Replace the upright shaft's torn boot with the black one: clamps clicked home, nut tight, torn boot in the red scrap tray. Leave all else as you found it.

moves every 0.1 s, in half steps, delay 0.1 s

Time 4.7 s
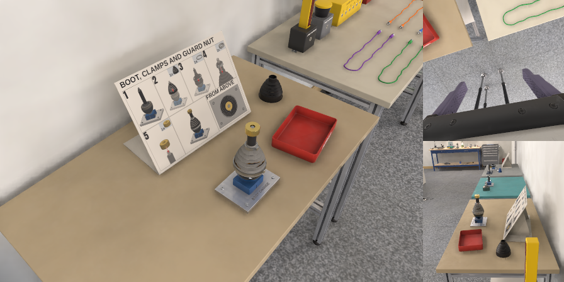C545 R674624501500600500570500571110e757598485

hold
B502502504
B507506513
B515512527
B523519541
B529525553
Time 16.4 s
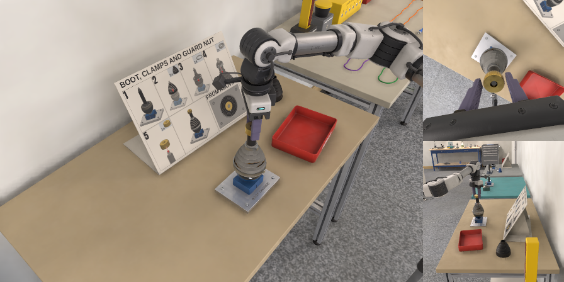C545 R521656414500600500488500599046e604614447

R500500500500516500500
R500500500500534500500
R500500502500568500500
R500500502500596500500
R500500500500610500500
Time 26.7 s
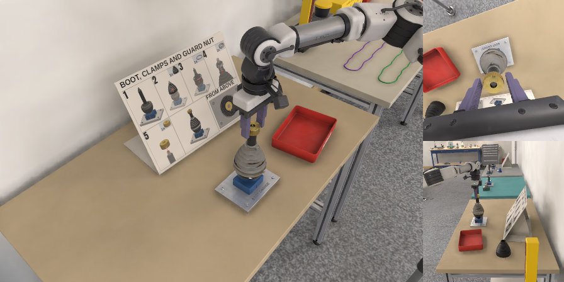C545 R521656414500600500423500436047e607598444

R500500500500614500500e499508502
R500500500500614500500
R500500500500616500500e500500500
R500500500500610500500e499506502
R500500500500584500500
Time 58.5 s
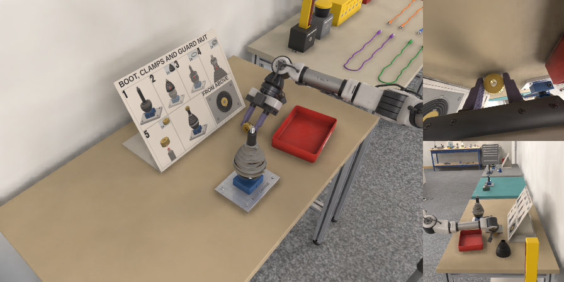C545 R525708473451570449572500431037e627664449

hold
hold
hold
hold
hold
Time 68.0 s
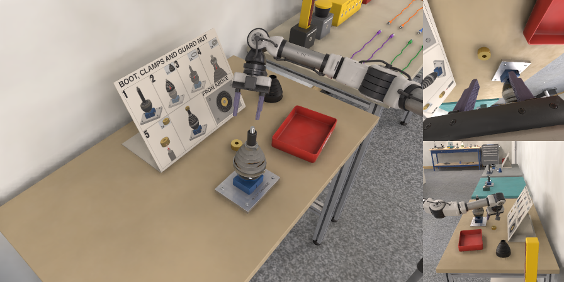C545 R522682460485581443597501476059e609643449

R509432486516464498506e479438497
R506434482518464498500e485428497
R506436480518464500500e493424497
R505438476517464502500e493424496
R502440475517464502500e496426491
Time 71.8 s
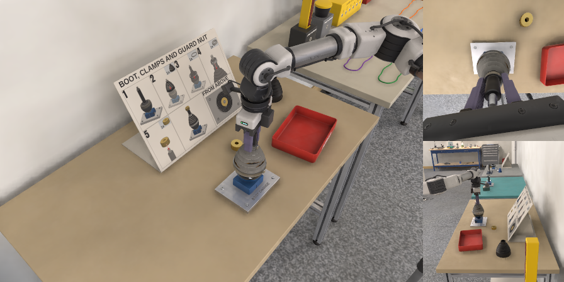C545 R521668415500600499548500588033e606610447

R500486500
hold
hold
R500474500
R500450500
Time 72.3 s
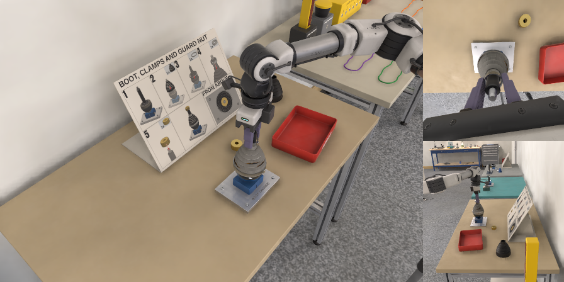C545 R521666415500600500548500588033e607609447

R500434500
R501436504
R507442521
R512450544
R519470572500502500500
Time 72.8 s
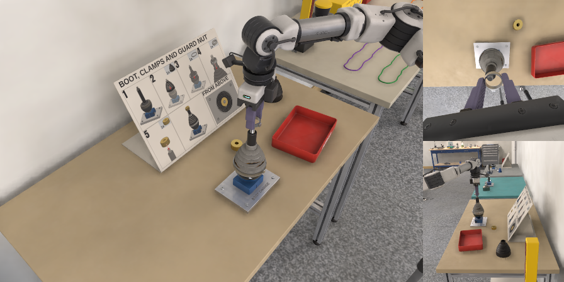C545 R522650418500600500548500588033e608602446

R521496590
R522526593500502500500
R521550590500502500500
R519568580502504500500
R517576572
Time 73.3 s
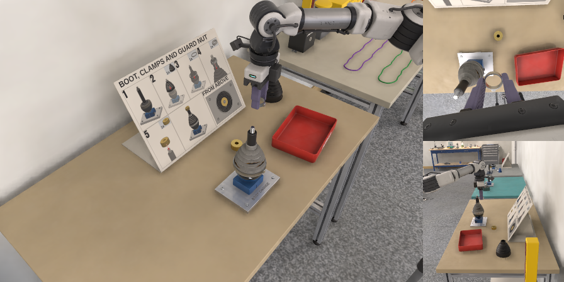C545 R527654440500600500549501587033e616605450

R515584564502502500500
R514588558500502500500
R512592553500504500500
R511594549
R510596545
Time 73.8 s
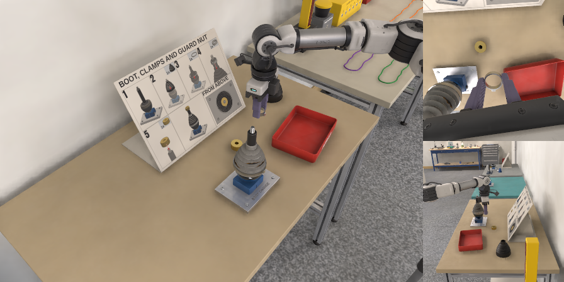C545 R531677455500600500552500586033e621616454

R510596541500502500500
R509598539
R506596536500502502500
R504584526502502501500
R504566518
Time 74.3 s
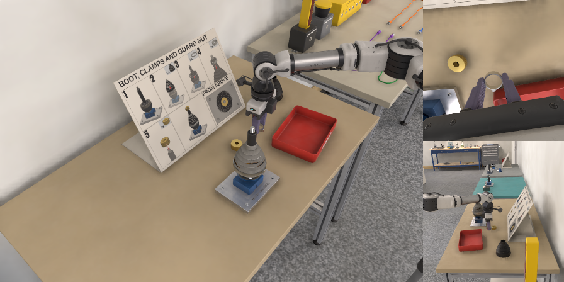C545 R533702465500600500553500585033e622629456

R502546508
R500532502
hold
R500504500
hold
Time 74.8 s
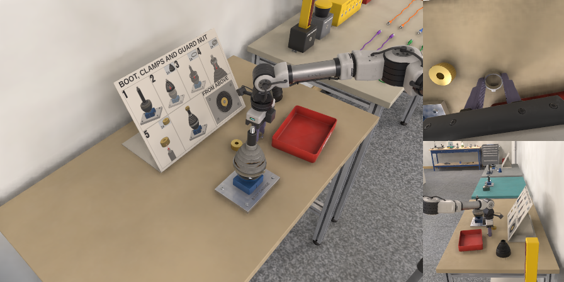C545 R533711467500600500553500585033e622635455

hold
R500502500
R500500500500500500520
hold
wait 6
R500472500500500502500
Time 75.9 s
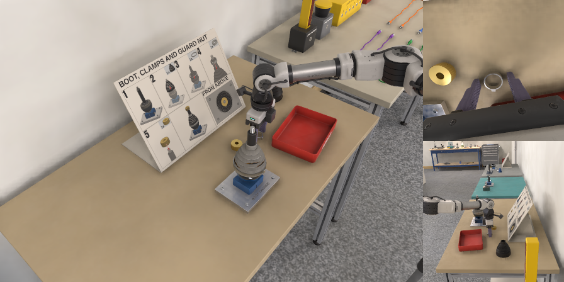C545 R533711467500600500553500585053e622635455

R503444495503496505500
R510418483507490513500
R519410469510484518540
R525410457514480523540
R525420449515478527540
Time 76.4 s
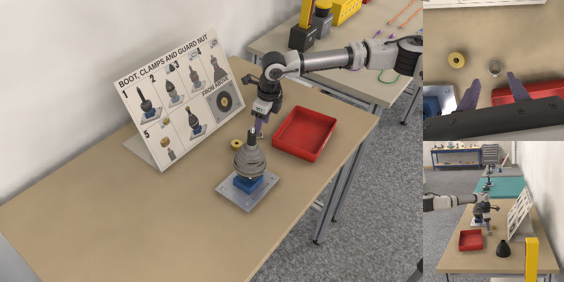C545 R535696463491600505548500588053e631627457

R524432443513476528540
R519438440511476528540
R516444437509478529529
R513450433507478529500
R509456426507478531500e559516497
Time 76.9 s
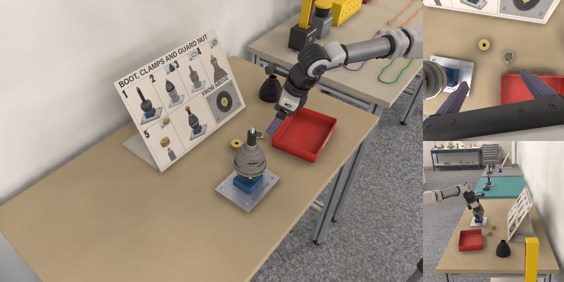C545 R541677449464593511529499596110e651619459

R502462421505476532500
R494474413505476530500
R482488408503478530500
R464510406501478531500
R448528418500480527500e462570503
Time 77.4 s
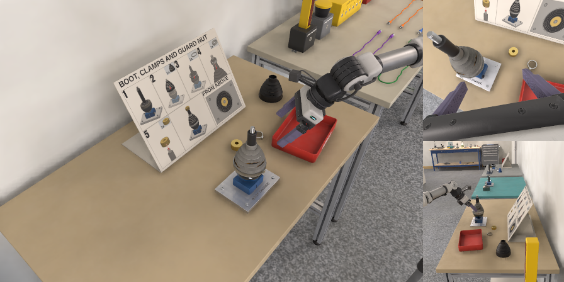C545 R541669427439579506509500600110e661625458

R442540446501486520500
R449542475501492512500
R471528492
R490510500
hold
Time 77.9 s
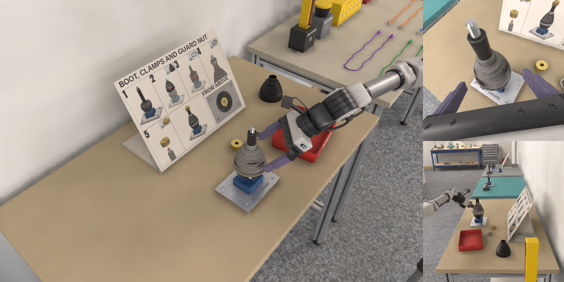C545 R529677415427568499498500600110e652639458

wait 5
R500500502
hold
hold
hold
R485510497
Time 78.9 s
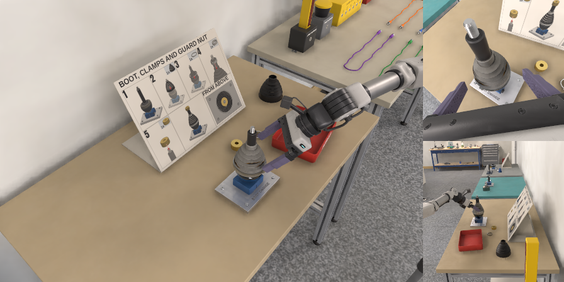C545 R529677415427568499498500600110e652638458

R470520495
R464526494
R467524498
R471524501
R477520499
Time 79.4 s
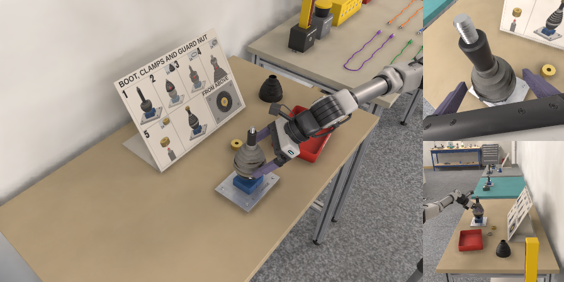C545 R522682414427568499498500600110e645641458

R485512499
hold
hold
R502500500500500500460
R500502500500500500460
R500502500500500500460
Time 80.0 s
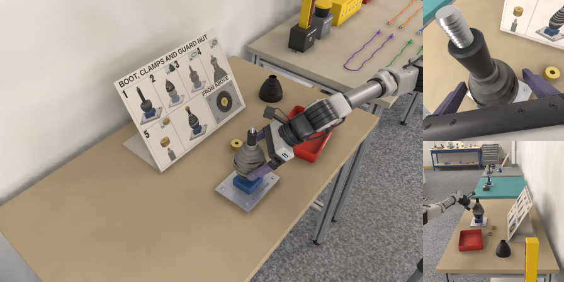C545 R519684414427568499498500600110e642643458

R500500500
R500498500500500500460
R500498502500500500490
R500498502500500500490
R500498502500500500490
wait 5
R500492502
R500486502
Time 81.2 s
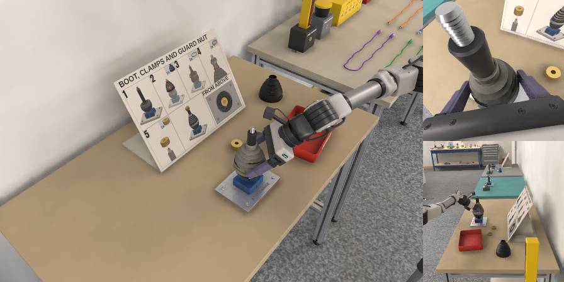C545 R519684414427568498498500600090e642643458

R500478502
R502478500
R500478500
R500480500
R500486500
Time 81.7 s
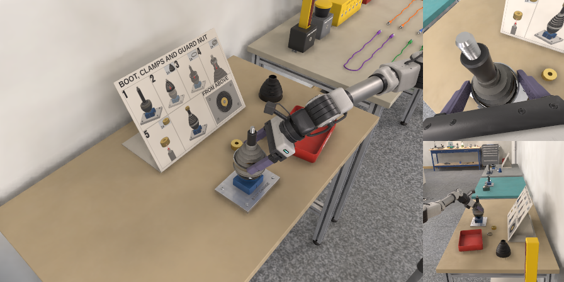C545 R519680414427568499498500600090e642640458

hold
hold
hold
R500474500e498492500
R500446500
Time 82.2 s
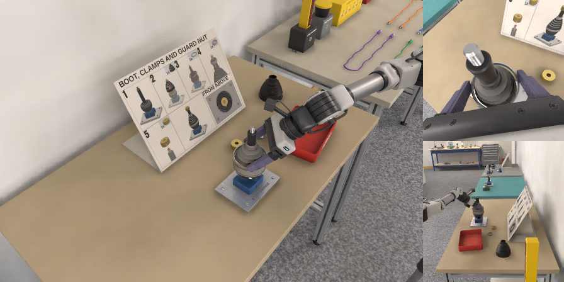C545 R519678414427569498498500600090e642639458

R500424498
R500416498
R500410498
R497412497
R485418481
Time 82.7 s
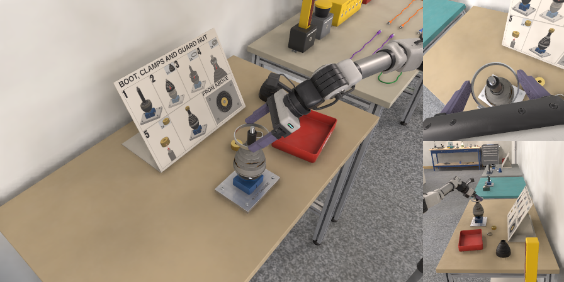C545 R519657414427569499498500600090e641627459

R471432464500498502500
R453458441
R440488428500496500500e412490484
R437520422498496500500
R439544426500496500500
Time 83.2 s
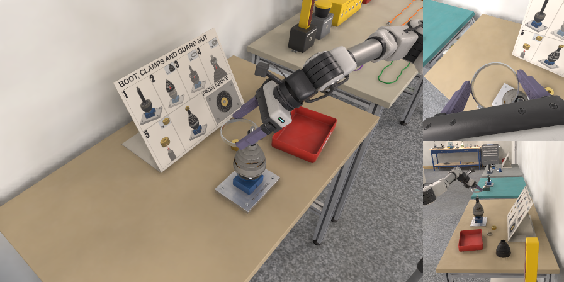C545 R509646401427569497496500600090e627618456

R445562433500494502500
R450572438500492502500
R454582445500494500500
R460588450500494500500
R463594455500494500500e455560476
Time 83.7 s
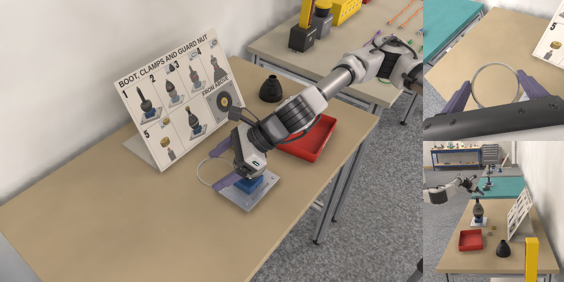C545 R495664384427568493491500600090e607625450

R468596458500494500500e464566478
R470598462500494500500
R474600467500494500500
R477600471500494500500
R480600474500494502500
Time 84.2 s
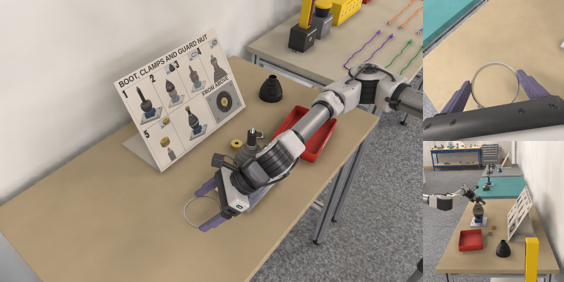C545 R487689374428569489485500599090e597640443

R485588481
R491570490
R497548497e500532490
R500532498e503526493
R500516500
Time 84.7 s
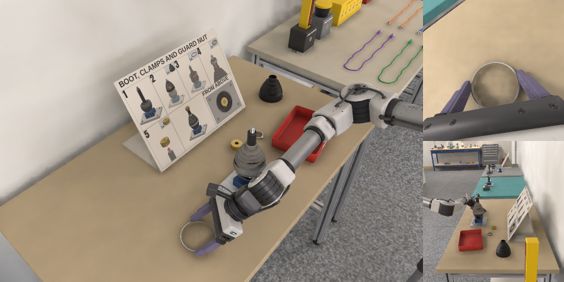C545 R484708370428568488483500599090e594652437

hold
hold
R500504500
R500502500500500498520
R500500500
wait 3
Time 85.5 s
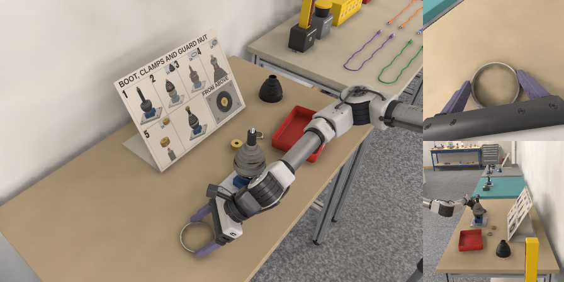C545 R484708370428568487483500599095e594653437

hold
hold
hold
R519482504501502498500
R537462508501504496500
R548436511501512494500
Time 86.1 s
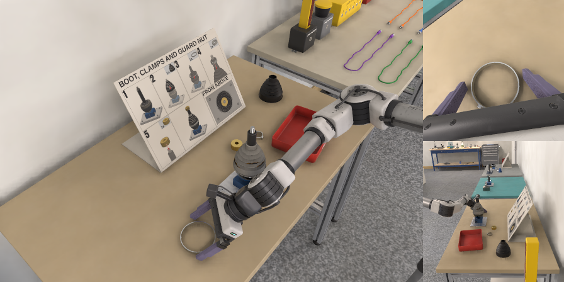C545 R486707370428568488483500599110e594652438

R550420513501520487460
R549410515500526484460e499442513
R545408516500530482460e491442504
R539410518499532480500e483440496
R537414518499532480500
